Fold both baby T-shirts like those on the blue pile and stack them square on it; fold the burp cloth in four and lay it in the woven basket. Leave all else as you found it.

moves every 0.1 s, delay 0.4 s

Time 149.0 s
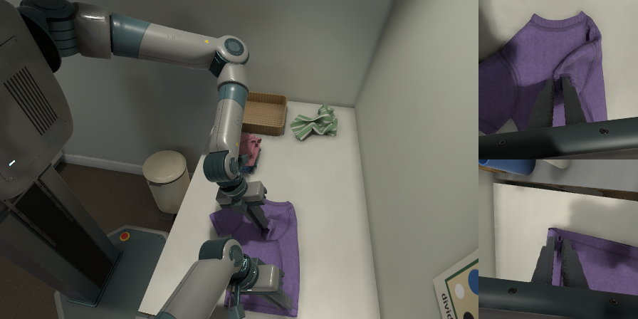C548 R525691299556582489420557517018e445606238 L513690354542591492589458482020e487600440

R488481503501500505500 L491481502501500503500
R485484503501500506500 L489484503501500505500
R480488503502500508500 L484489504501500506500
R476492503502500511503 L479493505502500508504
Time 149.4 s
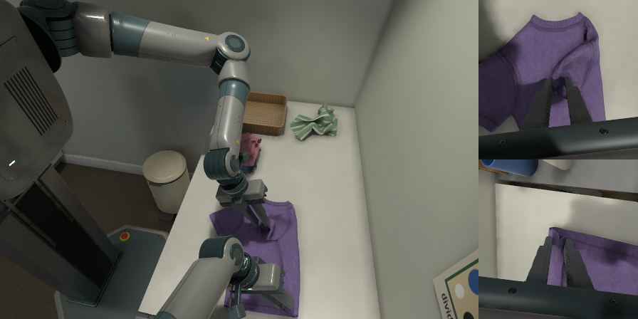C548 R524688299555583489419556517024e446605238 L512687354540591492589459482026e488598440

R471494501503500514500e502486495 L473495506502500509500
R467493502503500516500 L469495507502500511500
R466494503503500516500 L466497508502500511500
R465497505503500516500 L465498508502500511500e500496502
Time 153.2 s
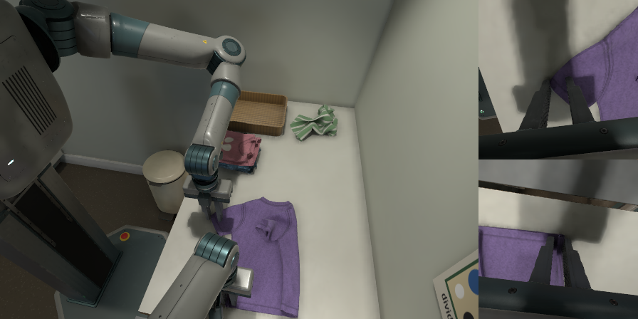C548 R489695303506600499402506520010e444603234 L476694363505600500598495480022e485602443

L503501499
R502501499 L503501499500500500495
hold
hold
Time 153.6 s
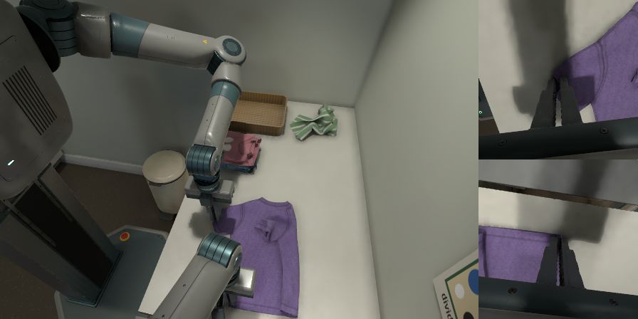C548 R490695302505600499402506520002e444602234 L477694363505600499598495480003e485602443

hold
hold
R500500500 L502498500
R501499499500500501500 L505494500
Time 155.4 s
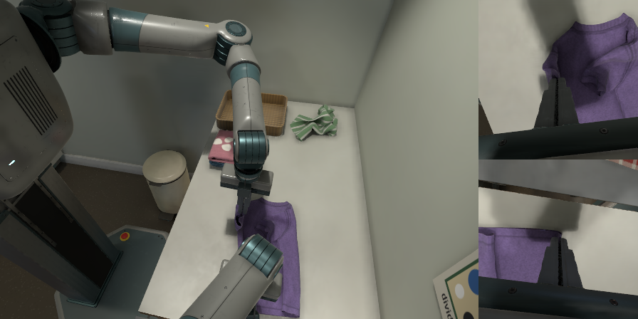C548 R496690301485599503403485520002e449599239 L499678360492600501598508480002e489590441

R508501498502500510500 L530507494502500506500e504504467
R508501498502500511500 L530510495501500506500
R507502498502500510500 L529514496501500506500
R506503499502500509500 L527516497501500505500
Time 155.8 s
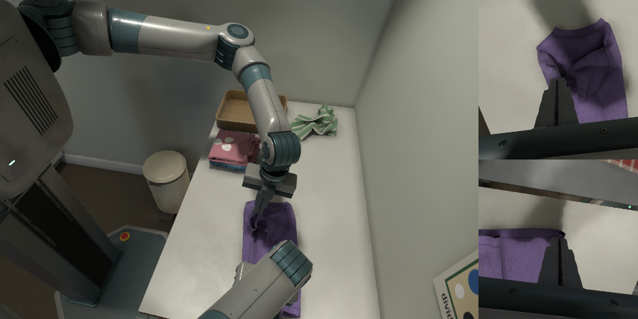C548 R500689301472596506406472519002e453600246 L510677358484599503597516480002e491589434

R505504500501500508500 L523518497501500504500
R505504501501500507500 L517518497501500504500
R503504502501499505500 L512516498501500503500
R501503501500499504500 L508512499
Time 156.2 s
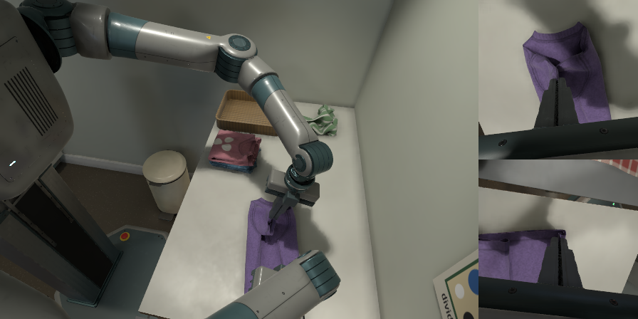C548 R503690300460591508411459518002e458601255 L522682356475597505595525481002e492591423

R499501500500500502500 L504506500501500500500
hold
hold
hold
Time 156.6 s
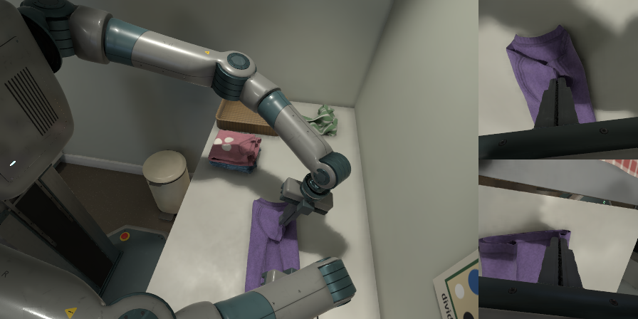C548 R505692300452587510414451517002e461604266 L529688355470595505593531481002e491597410

L499499500
hold
hold
R498499501
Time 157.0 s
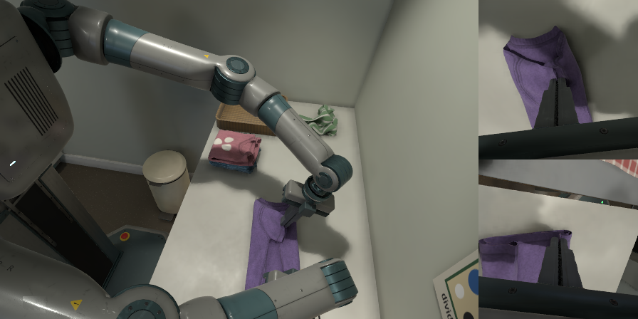C548 R505692300451587510415450517002e461604269 L529689355470595506593531481002e490598407

R498499501500500500514 L498498501500500500514
R498499501500500500506 L499498501500500500506
L499497501
R498499500
R498499500500500500497
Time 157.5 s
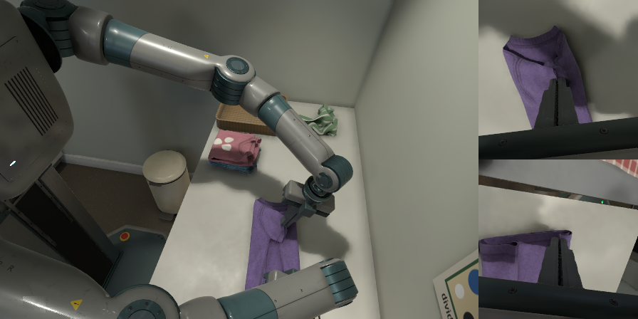C548 R505692300451587510415450517004e461604269 L530690355470595506593531481002e490598407

hold
R498498500500500500509 L499499501500500500507
hold
R498498501500500500512 L500499500500500500506
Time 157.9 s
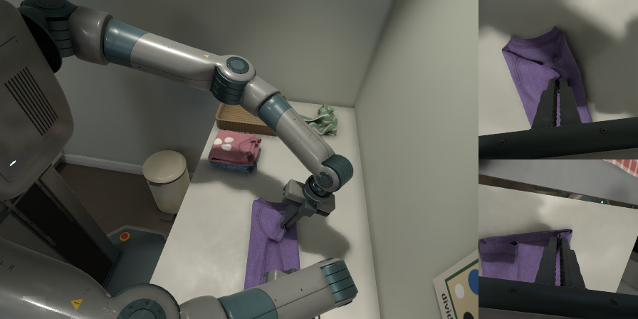C548 R505692300451587510415450517003e461604269 L530689355470595506593531481006e490598407

R498498501 L501499500
R499497501500499499505 L501497500500500500504
R501492500500499497500 L501493501499501499500
R502488499500498495505 L502488500498503498504
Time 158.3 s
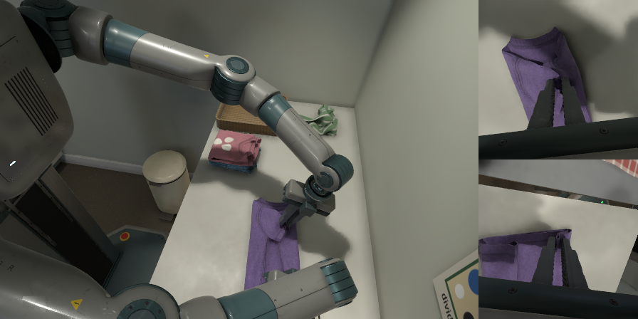C548 R505692300451586510415450517017e462604269 L530689355470595506593531481019e490598407

R503483498501497494500 L502483500498505496500
R504482498501495493503 L502481498498506496503
R504484498501494492500 L502483498497507496500
R502488499501493491500 L502487497497508496500e502491504
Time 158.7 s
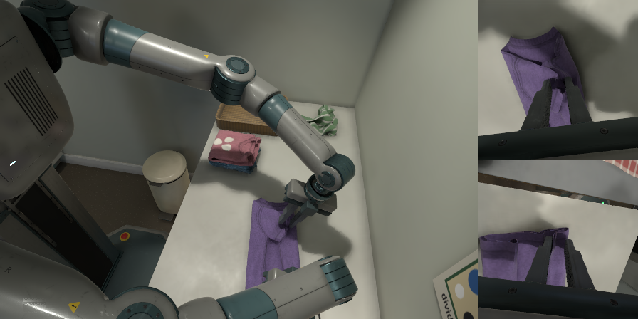C548 R506691301452587510414452516027e461604268 L531688355470595506593530480027e490597406

R499492499501493492500 L500492497497509496500e502493503
R498493500502491492500 L500494496497510497500
R497495500502489492500 L501496495496512497500
R497496500502487491500 L501496494496513497500
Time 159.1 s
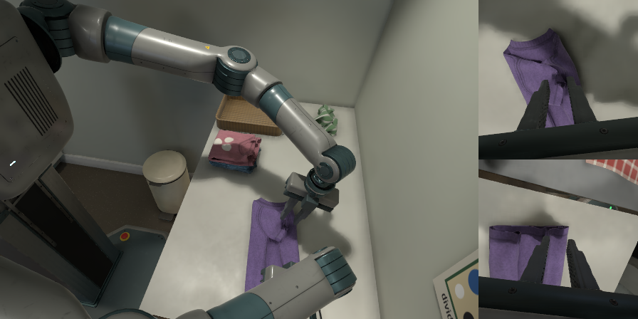C548 R507685300460591507409460510030e460599260 L532682355475597505593525472030e492594411

R496497501503486491500 L501497494496515497500
R496496501503485491500 L501497493496516496500
R495497500503483492500 L500498492496517496500
R496497499502482492500 L500497492497517496500
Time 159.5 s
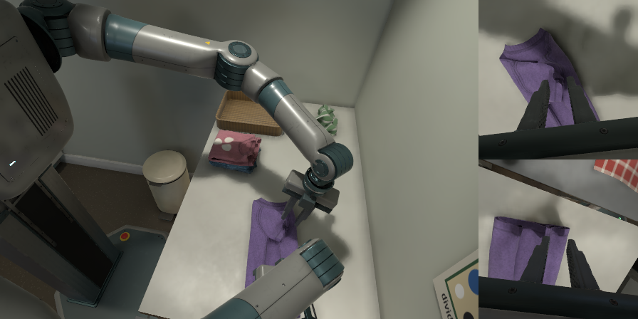C548 R507683300470595505405470498030e458597253 L533680353480598504589520459030e492591413

R495498500502482492500 L500498491497518497500
R496498500502482491500 L500498490497518497500
R496498501501482491500 L499498489497518497500e500498492
R496498500501483492500 L499498490497516497500
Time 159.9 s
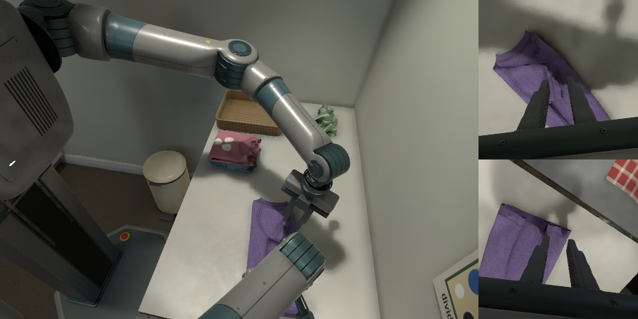C548 R506683300480598503404481478030e455595247 L533680350485599503579513441030e492591414

L499498494498511498500
R498499500500495498500
hold
L499499501
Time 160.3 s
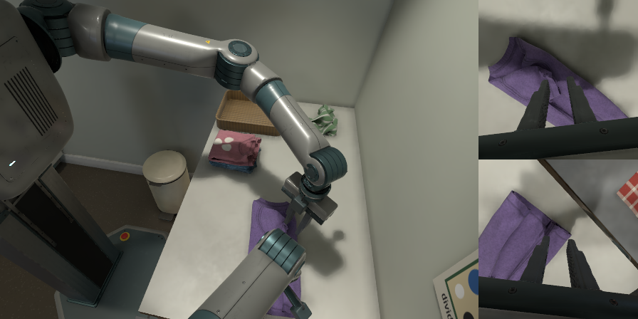C548 R505682300490600501411492456030e452594241 L534679346490599502564508424030e493590413

hold
hold
hold
L498499501
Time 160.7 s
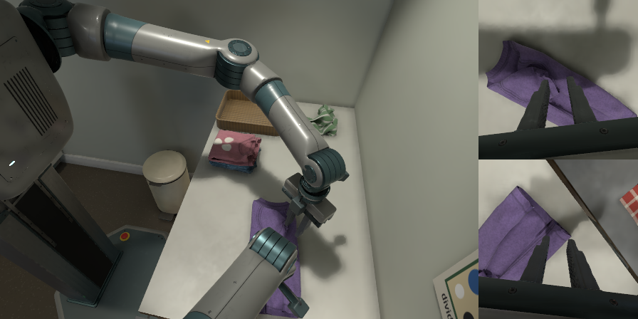C548 R505682300493600501414495450030e451594240 L534679345491600502559507419030e493590412

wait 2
R499498501500499500500 L498499500500501500500
R498498500500494498500 L499498497499506499500
R498499500500488495500 L499498493499512497500
R497499499500484493500 L499498490499516496500
R497499500499483493500 L498498488499518496500
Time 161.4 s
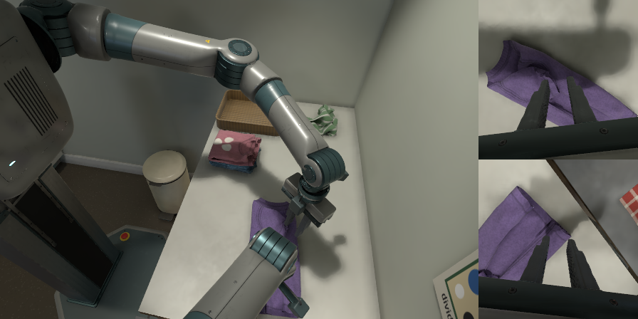C548 R505682300493600501414494450030e451594240 L534679345491600502559507420030e493590412

R497499501499482493500 L499499486499519497500
R497500501498481493500 L499500484499520497500
R497500501498480493500 L499501483499520496500
R497501501498479493500 L499501483499521496500
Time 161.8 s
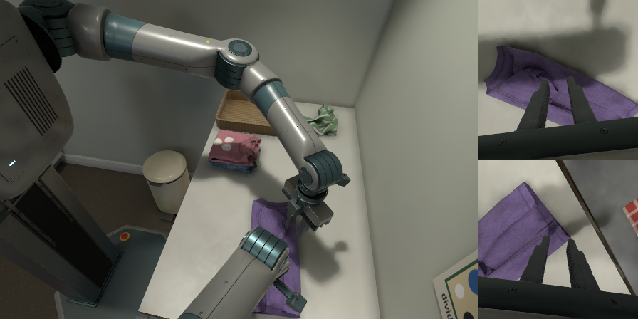C548 R504682299499600500422499438030e450593238 L533679343494600502547504412030e493589412

R497501501498479493500e497496494 L498501483499520496500e499499485
R496501500498480493500 L498501482499520496500
R497501499498482494500 L498501480499518496500
R497501499498484495500 L498501478499517497500
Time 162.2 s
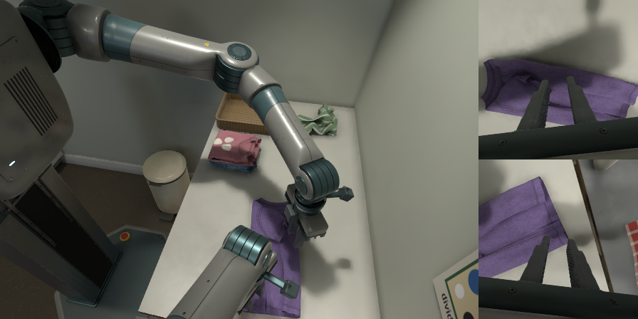C548 R504682300508600499439504420030e449592235 L533680337499600501523502403030e492590408

R498502500499486495500 L497502476499514497500
R498502500499488496500 L497503476499512497500
R499503500499491496500 L495503473499509497500
R499502500500493497500 L494503470500506498500
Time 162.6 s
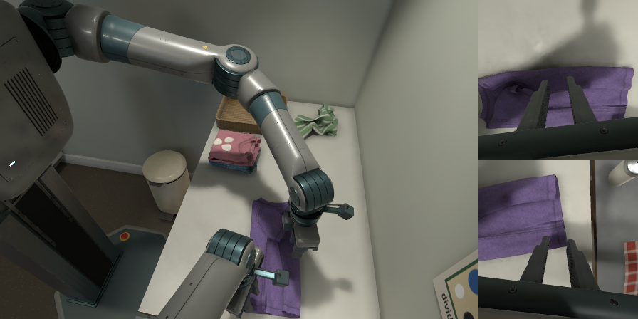C548 R503683299516599499461506408030e447591232 L533680329504600500499500400030e492589403

R500503500500495498500 L491504462500504498500
R500503500500496499500 L490506456501502497500
R500504500500497499500 L489507455502502497500e479506444
R499505500500498499500 L491508459502501497500
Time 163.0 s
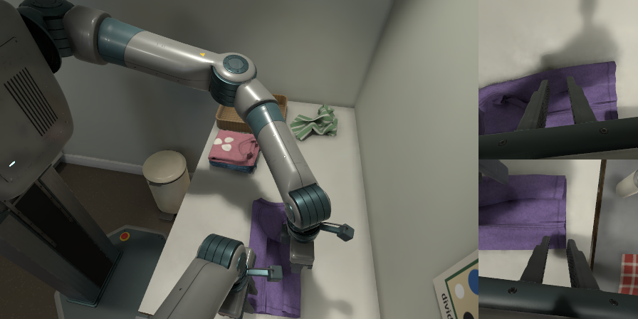C548 R503684299522598501475506403030e445591230 L532682320507600499484500401030e491591396

R500506501500498499500 L493509468502501497500
R500508502500499500505 L495511478501500498504
R500508502 L497511487501500498500
R499508502500500501500 L498509493501500499497
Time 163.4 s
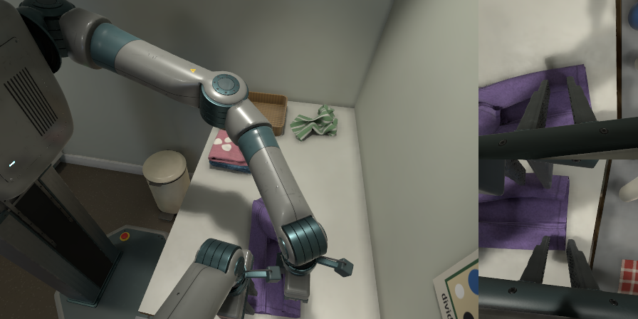C548 R503686299523597502480507402030e444591230 L529684304509600501481502402030e486593379

R499507502500500501497 L498507496
R499505501 L498505499
R499503501
L499500502
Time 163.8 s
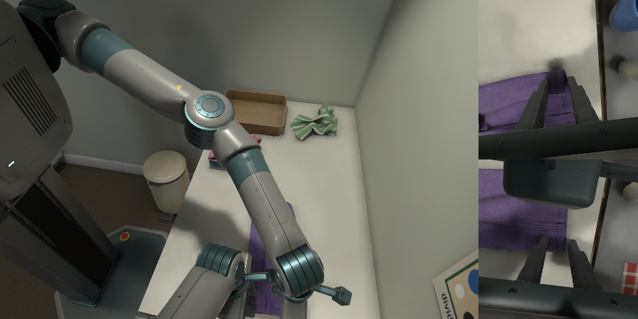C548 R503689299523597503481507402035e444593230 L528689296511599503481505402034e478596365

hold
hold
hold
hold
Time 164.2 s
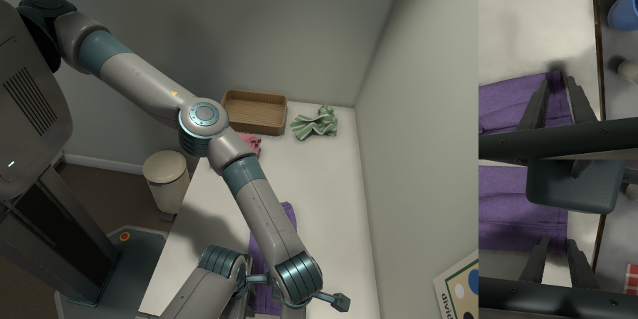C548 R503691299522598503481507402032e445594231 L528691295511599503481505402031e476598361

hold
hold
hold
L498498503
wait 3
L499499502
R499501501 L499501502
R500504501 L499504502
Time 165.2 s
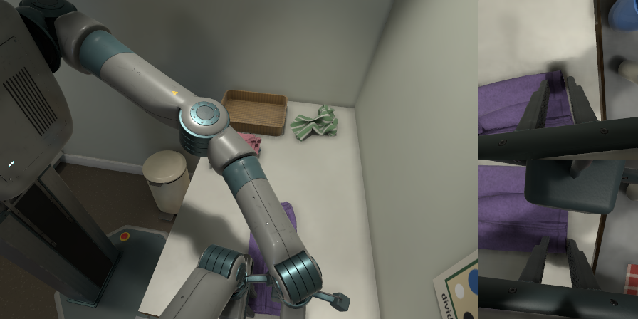C548 R503691299522597503481507402032e445595231 L528691295511599503481505402031e476598362

R500506500 L499506502
R500506500 L499506502
R499505500 L499505501
R500503501 L499503501
R500502501 L499502502
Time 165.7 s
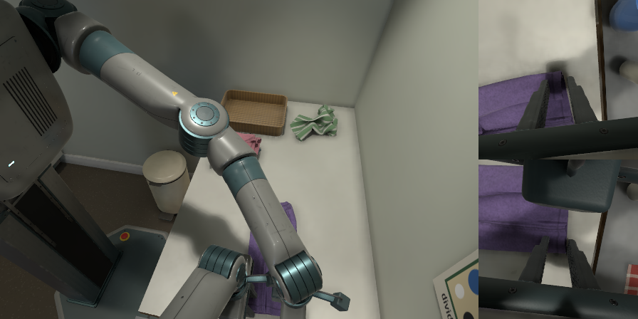C548 R503692299522598503481507402032e445595231 L528692295511599503481505402031e475598361

R500502501 L499502502
R500503501
R500503501500500500492 L499501502500500500494
R500503502 L499501503
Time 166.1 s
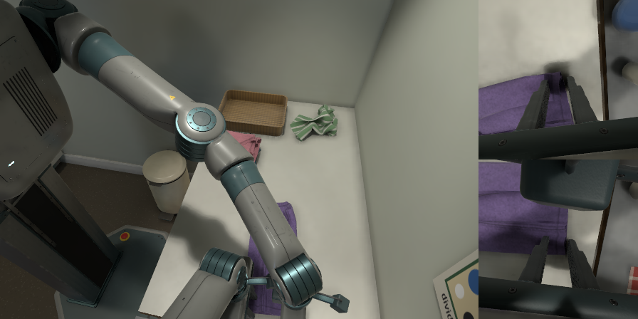C548 R503694299522598503481507402032e444596231 L528694295511599503481505402032e474600359

R500502503500500500494 L499502504499500500492
R500502504 L499502505
R500502504500500500494 L499502505499500500494
R500502504 L499502506
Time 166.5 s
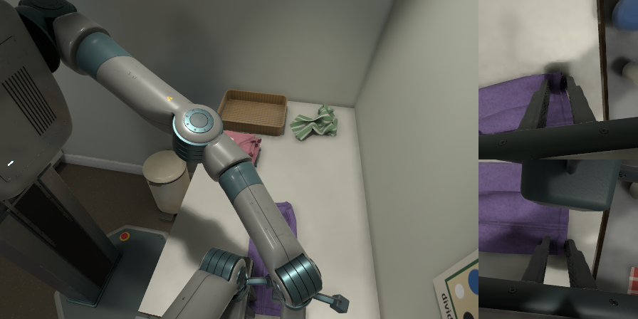C548 R503694299522597503481507402024e445596232 L528694295511599504481506402026e473600358

R500502504499500500496 L499501505500500500495
R500502505 L500501506
R500502505 L500502506
R500502505 L500502507500500500495
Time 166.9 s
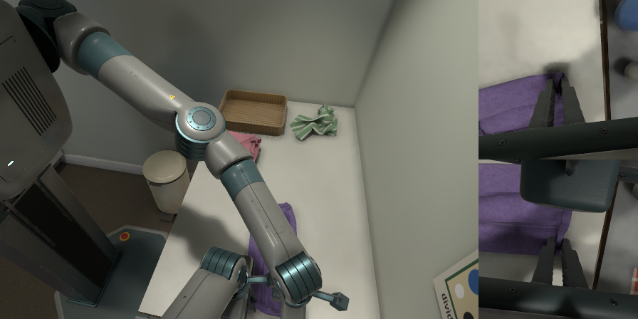C548 R504694300522597503481508402012e445597232 L528694296511599503481505402012e474600360

R500501505 L500501507
hold
hold
hold
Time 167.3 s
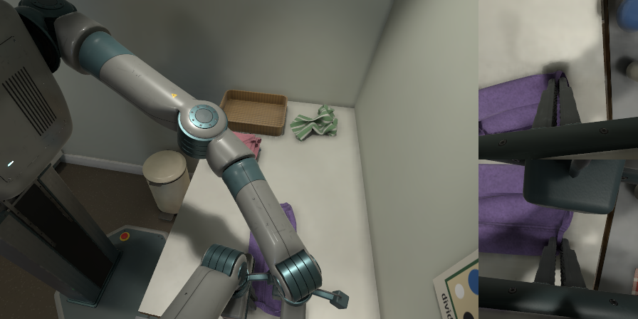C548 R504694301522597503481507402008e446597233 L528694297511599503481505402006e475600362

hold
hold
hold
hold
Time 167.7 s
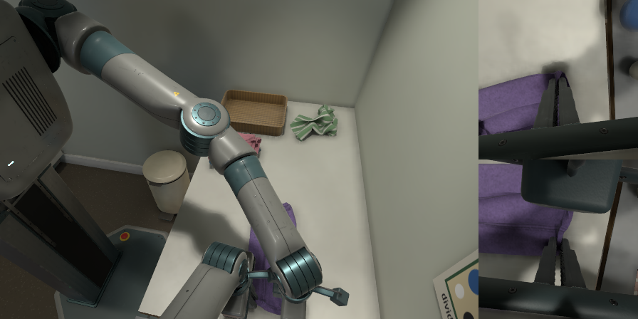C548 R504694302522597503481507402008e446597234 L529694298511599503481505402004e476600363

R499496504 L499497505
R499490506499500501500 L499491507499500500500
R499482510498500501500 L500483512498500500500
R500475514497501501500 L500476516
R500472518496501501500 L500472519497500501500
R501470520496501501500 L499472521497500501500
R501473522496500501500 L501473523496500502500
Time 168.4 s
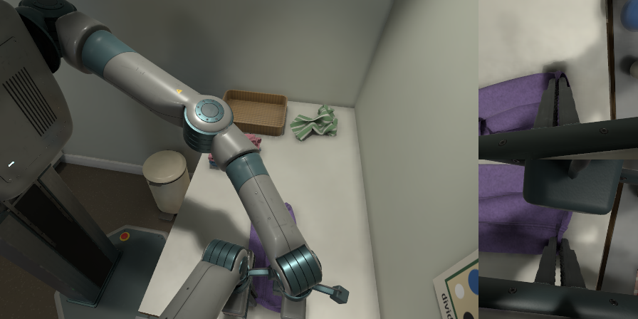C548 R504692303522598502481506402007e447596234 L529692299511599503481505402004e478599365

R502475525496500501500 L502474525496500502500
R503477527495501502500 L503474527496500503500e513486538
R504478529495501502500 L503475529495500502500e513486539
R503481530494501501500 L502479530495500502500
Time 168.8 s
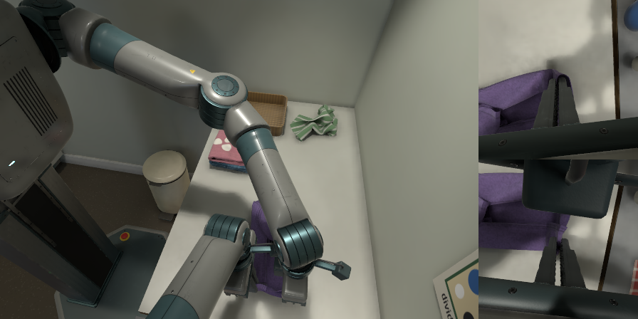C548 R504683309521598498480502402007e451591238 L529683306511599499480502402004e485594379

R501484530494500501500 L501484531495500503500
R501486531494500501500 L501487531495501503500
R501488532495500501500 L502488531494501503500
R501490532495501501500 L502490532494500502500
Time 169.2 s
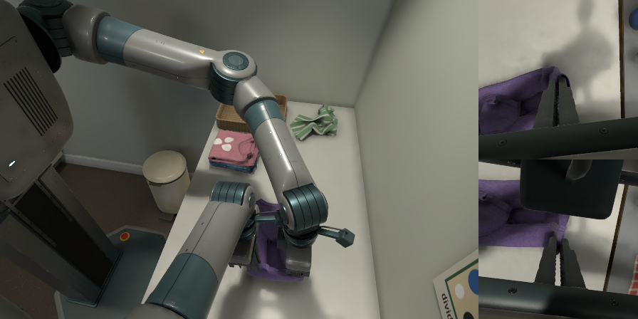C548 R506675318519598492480496402007e458587248 L531674315509599494480496402004e491588394

R500492531495501501500 L502492532495500502500
R501494526496501501500 L501495527496500502500
R501497520497500501500 L501497519497500502500
R501498511 L500499510498500501500
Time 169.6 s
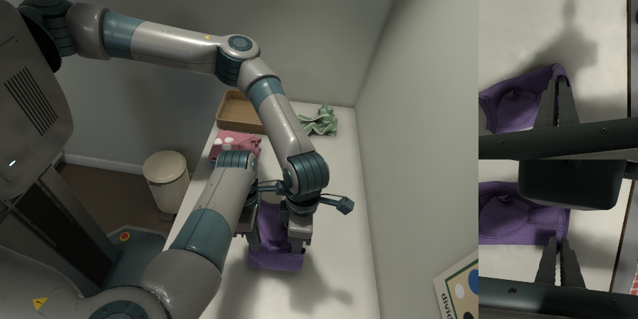C548 R507670330517597485479489403007e465584261 L532669326506599487480488403004e493586410

hold
hold
hold
hold
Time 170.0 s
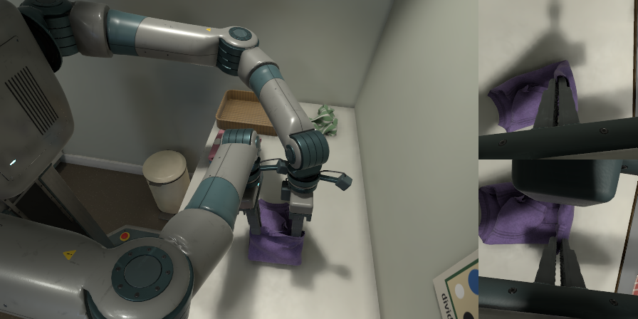C548 R507668339515597480479483404007e468583274 L533668336504598482480483403003e493586422

hold
R499500499 L499499498
hold
hold
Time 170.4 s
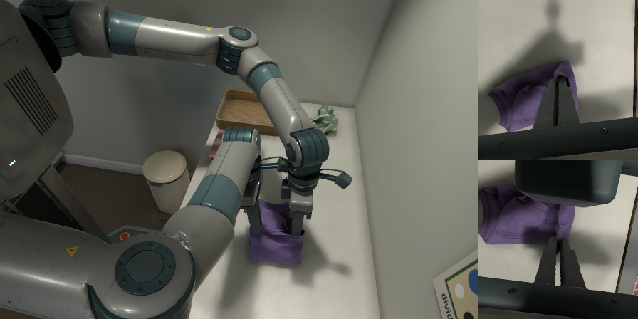C548 R507668339515597480479483404007e469583275 L533668336504598482480483403003e493587424

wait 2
R499500505499500500500 L499500505499500500500
R500502511 L500501510498500501500e499500509
R501503518498500500500 L502504519496500501500
R503505523497501500500 L503506525494500502500
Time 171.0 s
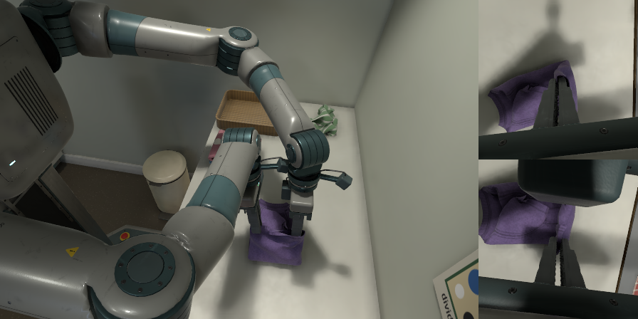C548 R508669339515597480479483404007e469583275 L533668336504598482480483403003e493587423

R503507527 L502510529493500502500
R502509528497500500500 L501511529493501503500
R502511527 L501512527493501502500
R502512527498500500500 L501512525493500502500
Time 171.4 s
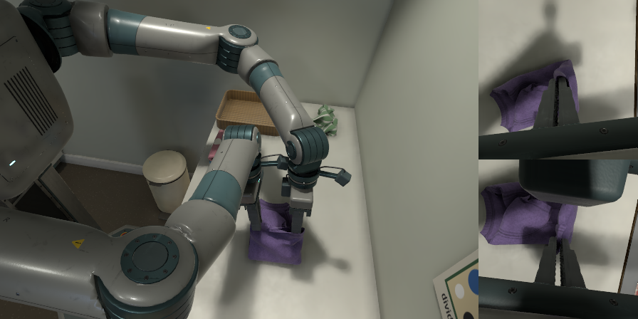C548 R508669342515597479479482404007e469583279 L533669339503598480480481404003e493586427

R502514525 L501514523493500502500
R502516524499500500500 L501516522492500502500
R501519522499500500500 L502521521492500502500
R500521520 L502524521492500502500
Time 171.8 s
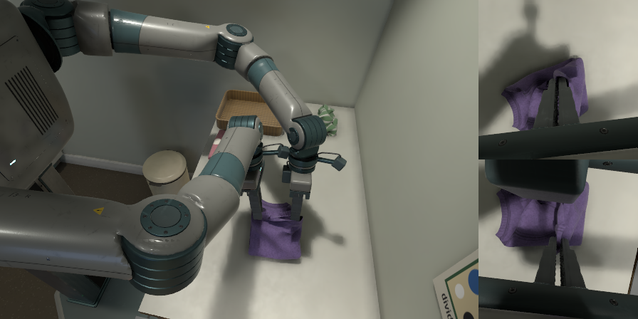C548 R509673353515596475479478405007e470586292 L534673349500596471480472406003e490591439

R500522518 L503524518492500502500
R500522516500500500500 L502522515493500502500
R499518511 L501517509495500501500e494513502
R498514506 L499512505497500500500
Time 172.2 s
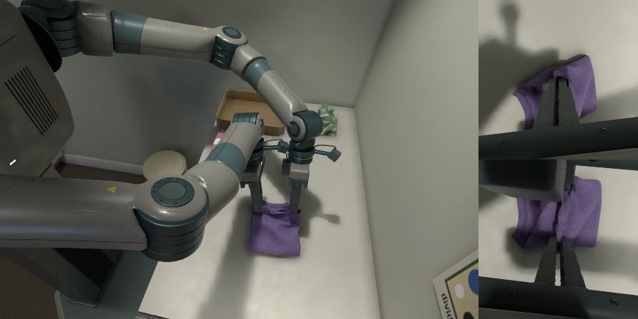C548 R510679362514595473479476405007e469590304 L535679358497593463481463409003e485597448

R498508502 L498505502
L498501500499500500500
R499500500 L498499500
hold
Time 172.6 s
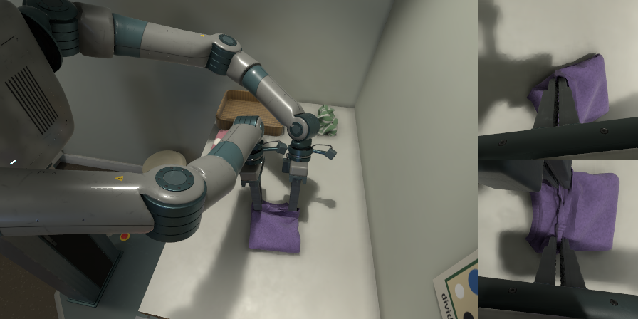C548 R511687368513595472478476405007e467596313 L536688364495589455482454413003e481604452

hold
hold
hold
hold
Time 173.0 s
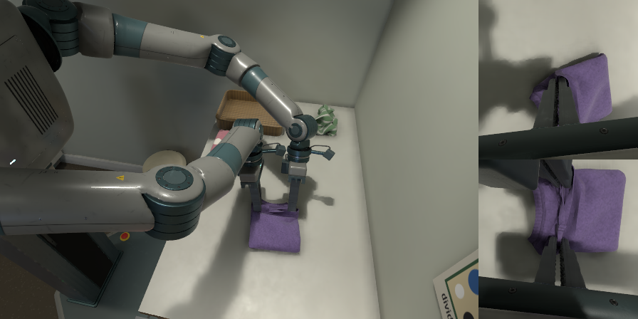C548 R510690369513595473478476405007e467597314 L536689364495588453482453414003e481605453

R499499500 L499499500500500500515
R499499501501500500507 L498499501501500500506
R499499503 L499499502
R499499504501500500514 L499498504502500499505
R499499504 L500498505502500499506
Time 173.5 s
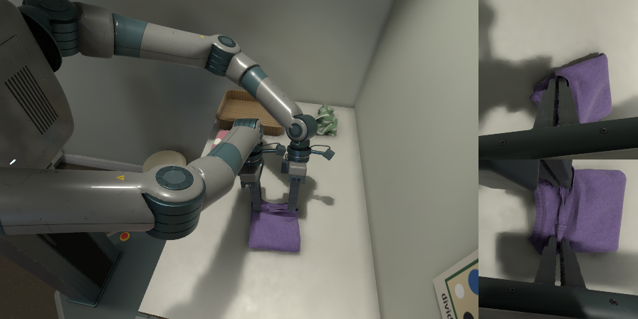C548 R511690369513595473478476405007e467597314 L536689364495588453482453414006e481605453

R500499504501500499504 L500497506503500499500
R500497504502499499500 L501496506503500500504
R500494505502499499504 L501493507504500500509
R501490504502500499500 L500489508505500500500
